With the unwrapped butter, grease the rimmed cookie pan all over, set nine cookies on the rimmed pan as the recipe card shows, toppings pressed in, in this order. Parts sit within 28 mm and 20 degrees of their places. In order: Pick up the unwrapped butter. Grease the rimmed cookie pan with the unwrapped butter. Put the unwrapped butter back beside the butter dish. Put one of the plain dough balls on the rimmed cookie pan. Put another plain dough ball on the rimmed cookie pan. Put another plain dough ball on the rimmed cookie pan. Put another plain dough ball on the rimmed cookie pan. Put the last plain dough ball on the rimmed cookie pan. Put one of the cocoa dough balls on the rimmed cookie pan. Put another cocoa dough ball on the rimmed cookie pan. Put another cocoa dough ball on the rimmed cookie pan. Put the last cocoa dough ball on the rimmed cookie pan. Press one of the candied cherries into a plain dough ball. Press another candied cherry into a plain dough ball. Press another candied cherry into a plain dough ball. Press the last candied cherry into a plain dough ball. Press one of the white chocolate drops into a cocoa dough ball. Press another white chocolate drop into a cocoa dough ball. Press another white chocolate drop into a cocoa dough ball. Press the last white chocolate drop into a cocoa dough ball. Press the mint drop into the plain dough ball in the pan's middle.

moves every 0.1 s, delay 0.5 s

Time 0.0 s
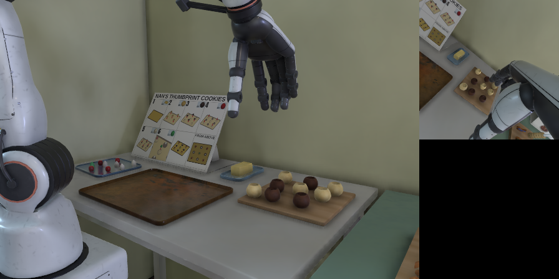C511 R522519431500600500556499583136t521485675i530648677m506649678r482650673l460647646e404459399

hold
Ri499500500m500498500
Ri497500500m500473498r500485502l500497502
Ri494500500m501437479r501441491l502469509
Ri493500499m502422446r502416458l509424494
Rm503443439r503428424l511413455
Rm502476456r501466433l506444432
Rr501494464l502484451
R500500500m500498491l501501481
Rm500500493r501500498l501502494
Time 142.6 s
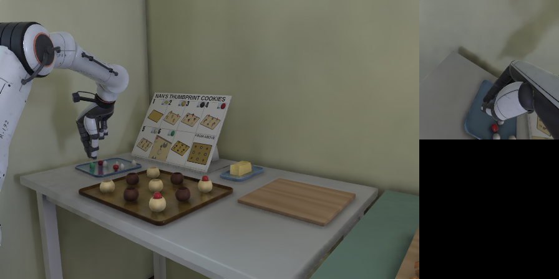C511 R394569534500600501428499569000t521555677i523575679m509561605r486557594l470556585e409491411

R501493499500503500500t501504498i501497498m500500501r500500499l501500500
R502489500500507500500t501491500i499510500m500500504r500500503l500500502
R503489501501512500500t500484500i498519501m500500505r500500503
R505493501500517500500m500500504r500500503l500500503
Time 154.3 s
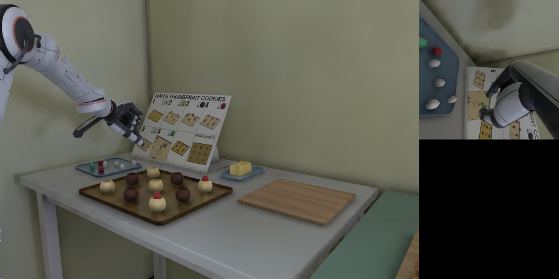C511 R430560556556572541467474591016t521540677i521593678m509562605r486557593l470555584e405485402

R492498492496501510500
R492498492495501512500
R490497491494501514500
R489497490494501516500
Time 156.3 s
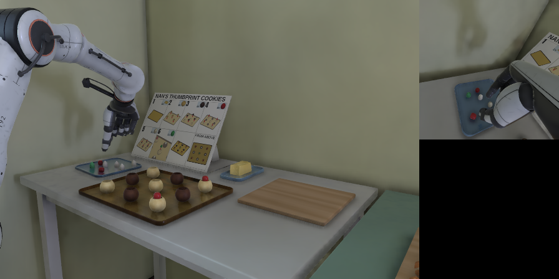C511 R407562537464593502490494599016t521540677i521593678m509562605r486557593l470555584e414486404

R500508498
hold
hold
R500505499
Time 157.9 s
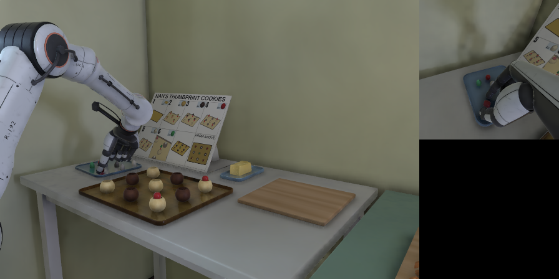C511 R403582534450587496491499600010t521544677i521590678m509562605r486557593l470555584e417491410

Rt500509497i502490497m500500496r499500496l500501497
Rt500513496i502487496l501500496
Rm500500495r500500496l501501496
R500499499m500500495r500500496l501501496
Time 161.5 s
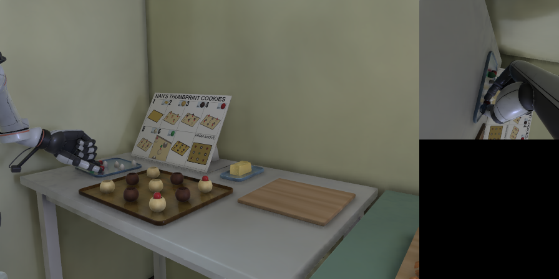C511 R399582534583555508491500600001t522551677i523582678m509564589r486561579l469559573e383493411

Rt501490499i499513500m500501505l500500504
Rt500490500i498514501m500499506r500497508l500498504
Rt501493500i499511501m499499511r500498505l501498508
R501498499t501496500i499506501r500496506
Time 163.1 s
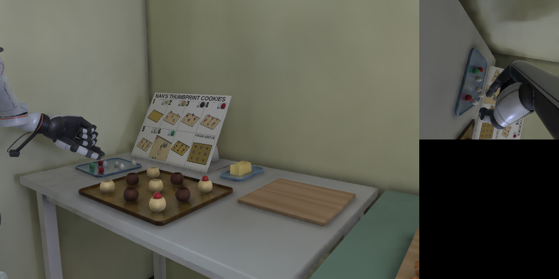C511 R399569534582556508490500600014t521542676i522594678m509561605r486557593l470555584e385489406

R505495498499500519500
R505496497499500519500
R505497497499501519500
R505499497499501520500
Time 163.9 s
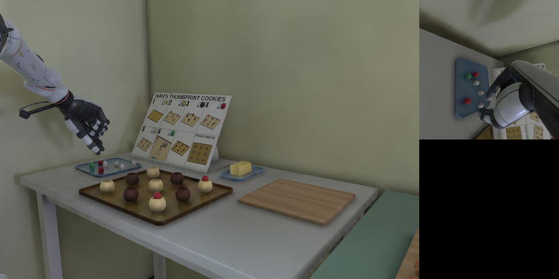C511 R401564532546589504492500600016t521540677i521593679m509561605r486557593l470556585e396482397

R505511498500501512500
R503516497500500507500
R502519497
R501515498500500501500
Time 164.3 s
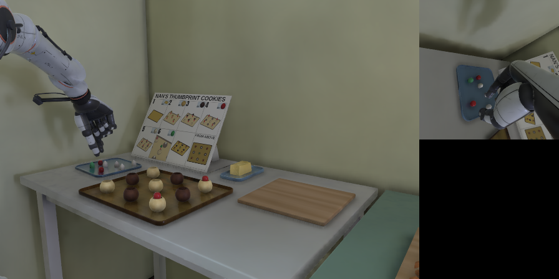C511 R401565532519598501492500600016t521540677i521593679m509561605r486557593l470556585e401481396

R500507498
hold
hold
hold
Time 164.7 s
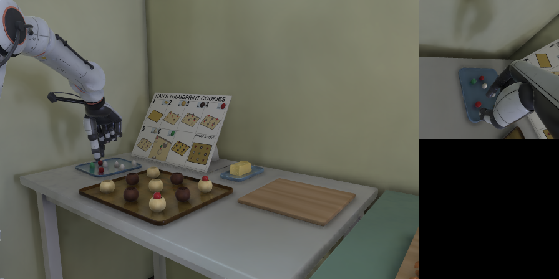C511 R402570531501600501493499600016t521540677i521593679m509561605r486557593l470556585e404482397

R500505503
R499511507
R498514507
R499511503t500503500i500495500
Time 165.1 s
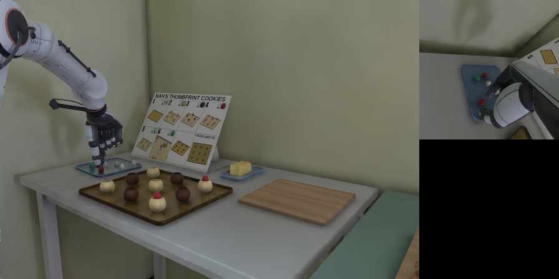C511 R402574531500600500493500600016t521540677i521593679m509561605r486557593l470556585e404482398

R500507500t500505500i501493500
R500503499t500505500i501493500
R500501499t500505500i501493500
Rt500504500i501493500
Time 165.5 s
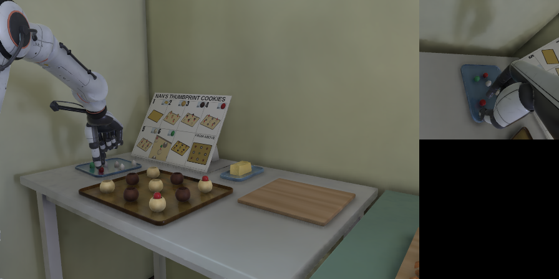C511 R402577533500600500493500600016t521540677i521593679m509561605r486557593l470556585e404483400

Rt500504500i501493500
Rt500501500i500497499
Rt500505498i500494497m500500499r500500499l500500499
Rt501510497i501490496m500500496r500500496l501500496
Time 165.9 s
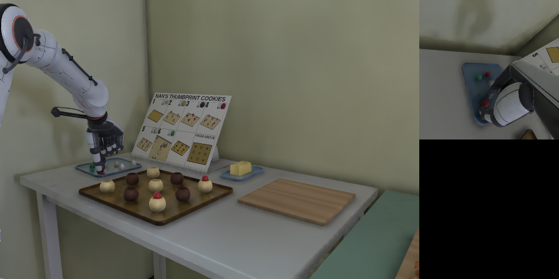C511 R402581534500600500493500600008t521544677i522587679m509561605r486557593l470556585e404484402

R500497499t501512496i502489496m500499495
R500487498m500500495r500500496l501501496
R501475496m500500495r500500496l501501496
R505467486m500500495r500500496
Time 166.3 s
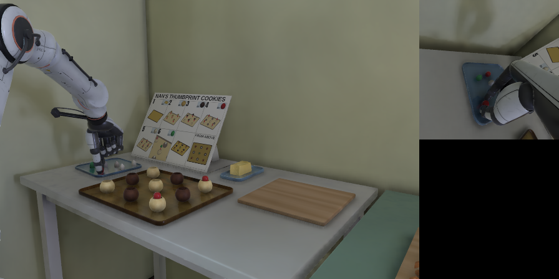C511 R402581534500600501493499600004t521547677i523582679m509561605r486557593l470556585e404484402

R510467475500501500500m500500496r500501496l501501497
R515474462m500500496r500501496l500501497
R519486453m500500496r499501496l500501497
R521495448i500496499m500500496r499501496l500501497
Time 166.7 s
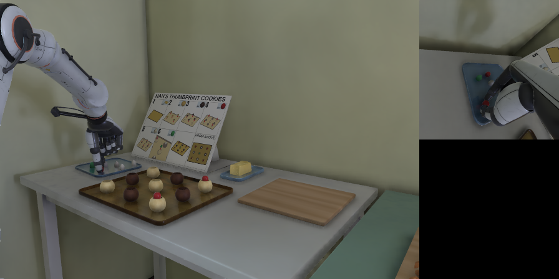C511 R402580534500600500493500600002t521548676i523581678m509561600r486557589l470556581e404484402

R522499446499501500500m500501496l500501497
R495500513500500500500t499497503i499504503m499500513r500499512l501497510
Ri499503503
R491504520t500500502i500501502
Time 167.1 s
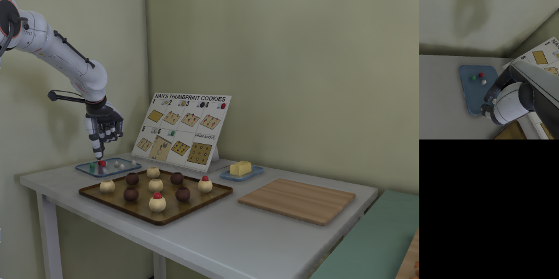C511 R406567524500600502494498600000t522555674i524574676m509562595r486558584l470557577e405478389

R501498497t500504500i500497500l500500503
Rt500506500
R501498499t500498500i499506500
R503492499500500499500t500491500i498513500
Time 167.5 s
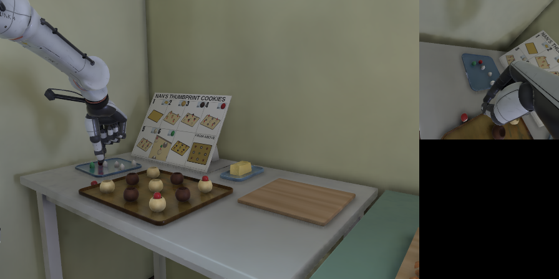C511 R411564512500600505495495600000t522554675i524573676m509562593r486557583l470557575e405475377

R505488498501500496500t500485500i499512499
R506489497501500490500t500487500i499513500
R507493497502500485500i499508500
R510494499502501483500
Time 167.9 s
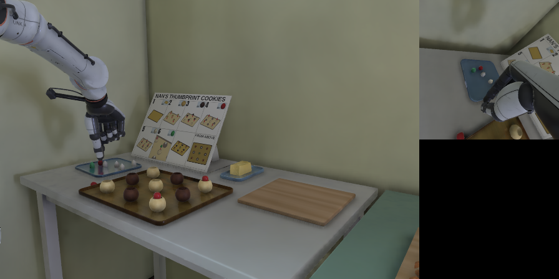C511 R409565516500600502494498600000t521556677i523575679m509562605r486557594l470555585e405476382

R513495499502501482500
R517496498502500482500
R520498497502500482500
R522499496502500482500
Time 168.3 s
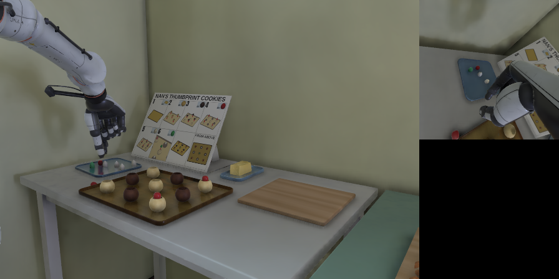C511 R411562516507600503494498600010t521543677i522587678m509562606r486557594l470555585e404476381

R522500496502500482500
R521501497502500483500
R519503497502501483500
R520504497502501482500
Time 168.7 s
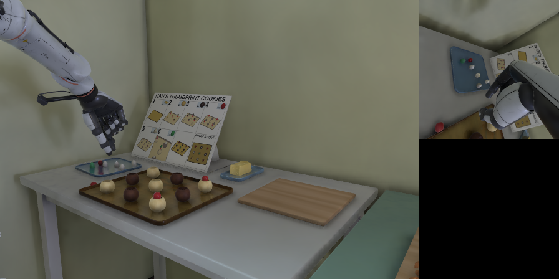C511 R418560516532595506494496600015t521540677i522591678m509562606r486557594l470555585e403475378

R521505497502500481500
R520506497502500481500
R517506498502500482500
R515508498502500482500
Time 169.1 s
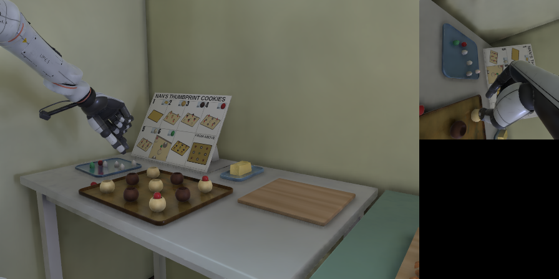C511 R428559515555583509493494600015t521540677i522591678m509562606r486557594l470555585e402475377

R513510498502501483500
R510511498502501485500
R509512499502500488500
R507514499
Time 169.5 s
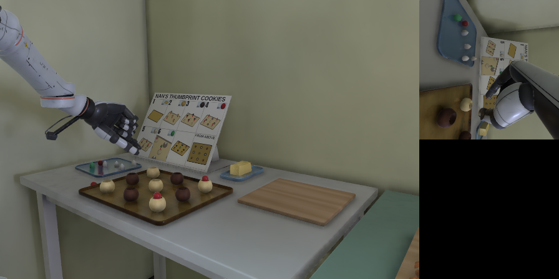C511 R438560515575566511492493599015t521540677i522591678m509562606r486557594l470555585e401475380

R505514498500500498500
R503508498
hold
hold
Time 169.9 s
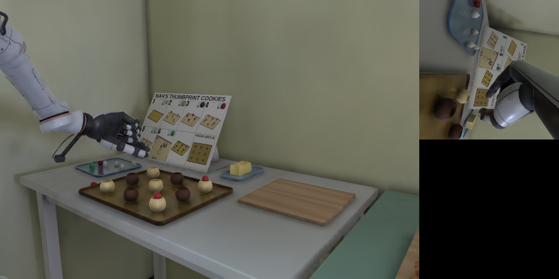C511 R444563515588546512491492599015t521540677i522591678m509562606r486557594l470555585e400477386

R500499499
R499497499
R496489497
R493482496500502500500
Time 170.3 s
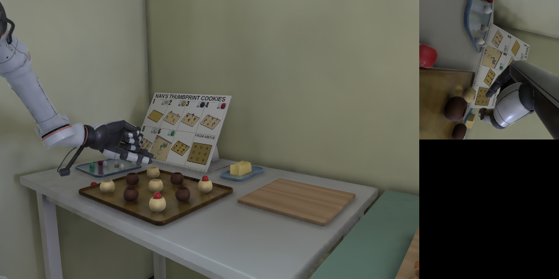C511 R446568515590541512490491599015t521540677i522591678m509562606r486557594l470555585e400479390

R488481496500509503500
R482487495500515506500
R475491493500517506500
R470494490500517506500
R468496488500517506500
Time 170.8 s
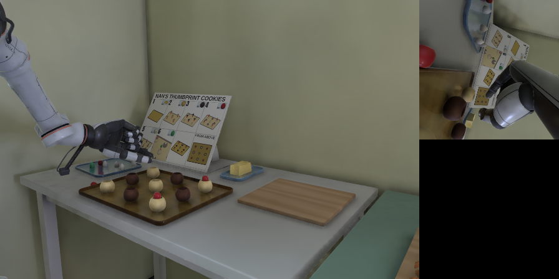C511 R446566514590541512490491599015t521540677i522591678m509562606r486557594l470555585e400478389

R469497488500517506500
R470498488499517506500
R471499489499517506500
R472502489499517506500
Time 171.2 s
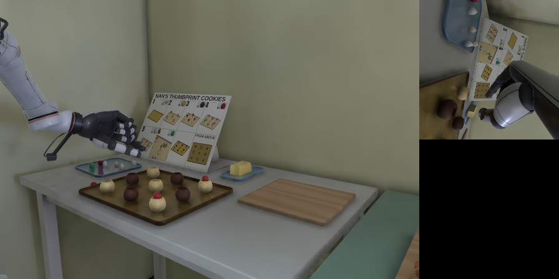C511 R438561511588547497509491599015t521540677i522591678m509562606r486557594l470555585e397479391

R474504490499518506500
R478506492500518506500
R483510494500516506500
R486517494499511504500
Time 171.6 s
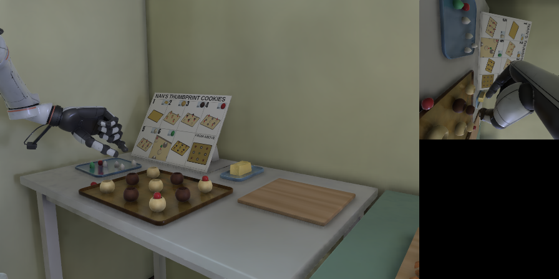C511 R424560505580555476533493594015t521540677i522592678m509562606r486557594l470555585e391482397

R488521495499506502500
R493522497
R498517498
R500509498
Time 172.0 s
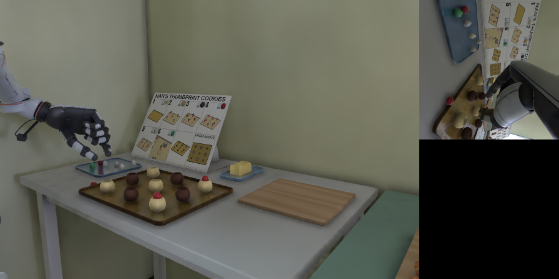C511 R412562500566562457557497582015t521540677i522592678m509562606r486557594l470555585e386488405

R500502499
hold
hold
R500505500
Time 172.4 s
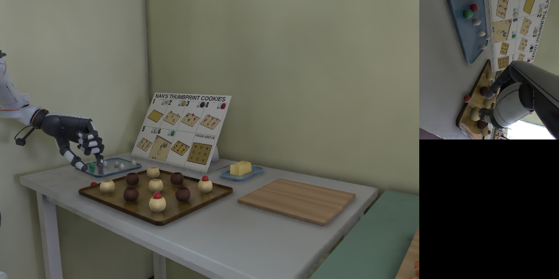C511 R407570498558564450565500576015t521540677i522592678m509562606r486557594l470555585e383492410

R499512500
R499516500
R500515500
R500513499
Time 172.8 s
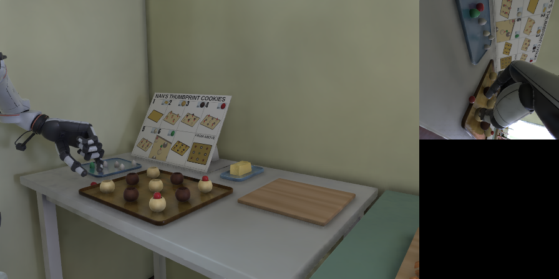C511 R407573498558564450565500576015t521540677i522592678m509562606r486557594l470555585e383493411

R500510499t500504500i500497500
R500506499t500507500i500495500
R500503499
Rt500505500i500495500
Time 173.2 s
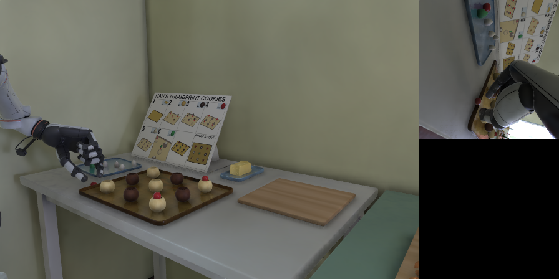C511 R406579498558564450565500576015t521540677i522592678m509562606r486557594l470555585e382494413

Rt500505500i501495500
Ri501495500
Rt500505500i501495500
Rt500503499i500497499r500500499l500500499
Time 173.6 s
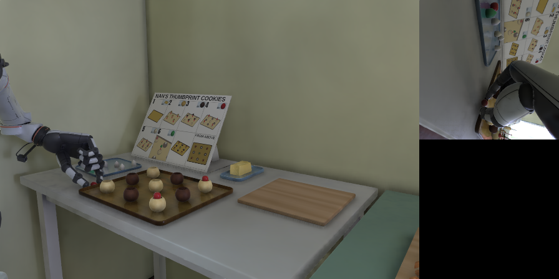C511 R406583498558564450565500576009t521545677i522588678m509562605r486557594l470555585e382496414

Rt501507497i501493497m500500497r500501497l500501497
Rt501511496i501489496m500500495r500500496l501501496
Rr500500496l501501496
R501497499m500500495r500500496l501501496
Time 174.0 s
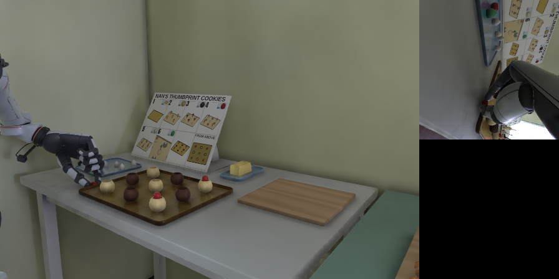C511 R406583498558564450565500576003t521549677i523584679m509562605r486557594l470555585e382496414

R500487499m500500496r500500496l501501496
R500476500m500500496r500501496
R500467504m500500496r500501496l500501497
R501464507m500500496r500501496l500501497
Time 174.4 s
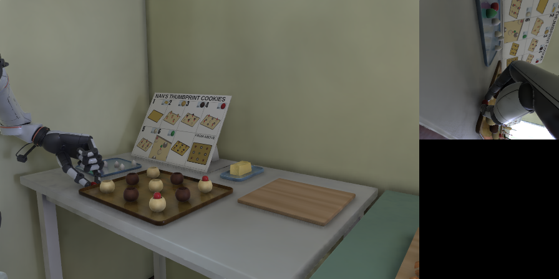C511 R406583498558564450565500576001t522550676i523582678m509562602r486557591l470556582e382496414

R501470508502501502500m500500496r499501496l500501497
R501481507505502503500m500500496r499501496l500501497
R501487506509503506500m500500496
R501489506513504509500m500501496r500502498l500501498
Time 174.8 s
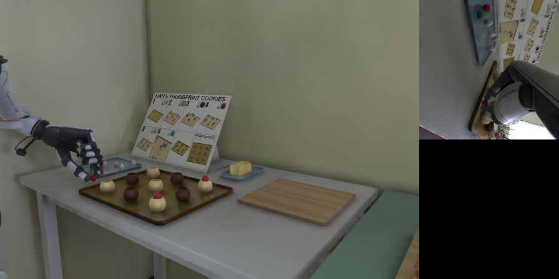C511 R406576499558564450565500576001t521550676i522582678m509562597r486558586l470557577e382494413

R502489506515505510500
R502490507516506510500
R502492508516505510500
R502494508516505510500
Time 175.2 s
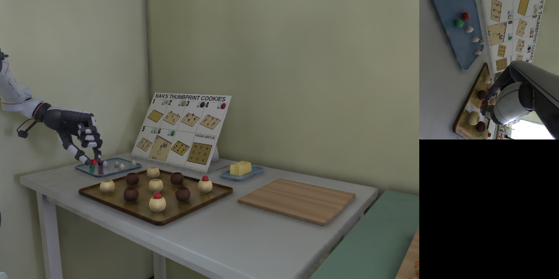C511 R406566503555569453567498575001t521550676i522582678m509563592r486559581l469559573e384493411

R502496508515505510500
R502496510515505510500
R502497510515505510500
R503498510516505510500
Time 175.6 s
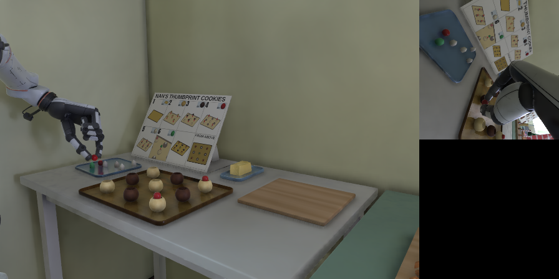C511 R406562507540585466573493568002t521550676i522582678m509564589r486560580l469559572e387488406

R503498510516505510500
R502498510516505510500
R502498510516505510500
R502499510516505510500
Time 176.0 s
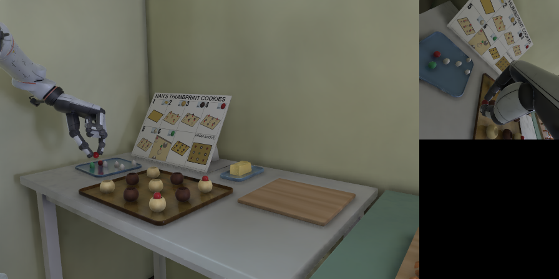C511 R406562512524596484579490560002t521550676i522582678m509564589r486560580l469559572e391484401

R502501509515505510500
R502503508515505510500
R501504507515505510500
R501505506516505510500
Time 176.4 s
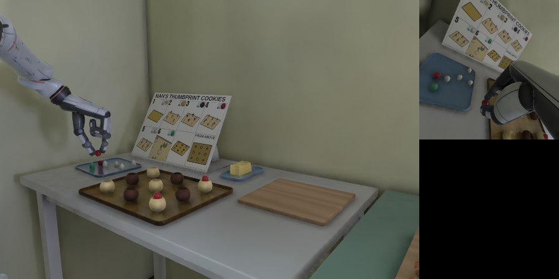C511 R406562518509599505585490551002t521550676i522582678m509564589r486560580l469559572e394481395

R502506505516505509500
R502507504515505509500
R501510505512504508500
R500513506508503506500
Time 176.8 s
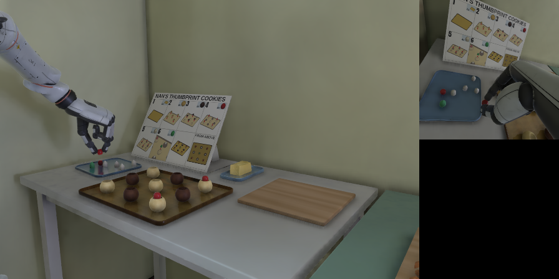C511 R405563524495596527590493542002t521550676i522582678m509564589r486560580l469559572e397479390

R500521507504502503500
R501527508
R501527505
R501522501
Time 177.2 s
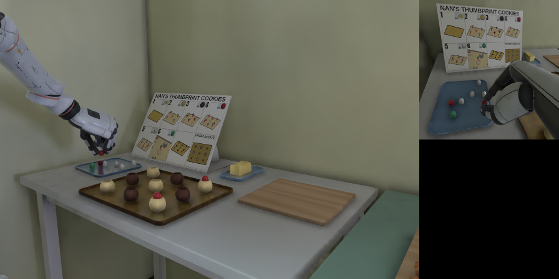C511 R405566528485586549594497534002t521550676i522582678m509564589r486560580l469559572e399477386

R500513498
R500507498t501508498i501493498r500501499
R500503499t500503499i500498499r500501500
R500502499t500499500i500501500r500499500
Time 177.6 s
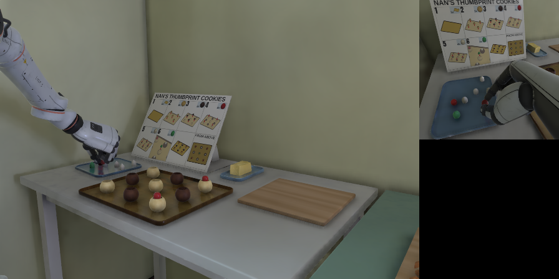C511 R405576532482583553595500532002t521550676i522582678m509564589r486560580l469559572e398479391

Rt500498500i500501500r500499500
Rt500498500i500502500
Rt500497500i500502500
Rt499493500i499506500m500499502r500500502l500499502
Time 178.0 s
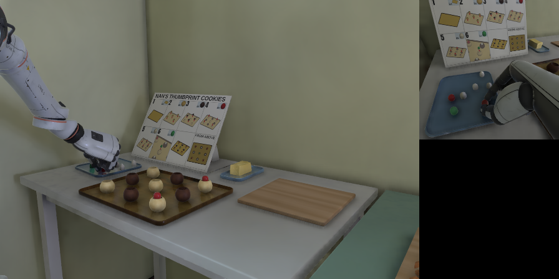C511 R405582532482583553595499532002t521550676i522582678m509564589r486560579l469559572e398480394

Rt499490500i499508500m500501506r500499505
Rt499489501m500499506l500499506
Rt499491501i499505500m500499511r500498509l502496506
R500499500l501498508
R500495499m500501505r499499506
